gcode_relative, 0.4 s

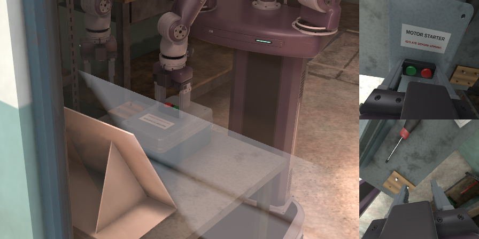R 442 -298 147, 0 0 -100, 67 -74 0, 52. L 444 -69 120, 0 0 -100, -20 -98 0, 68. Base. Camera 1707 577 827, -79 -39 -46, -45 89 2

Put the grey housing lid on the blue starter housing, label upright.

T2 G91 G1 X0.5 Y0.6 Z2.0 A0.0 B0.0 C0.0 S79.7
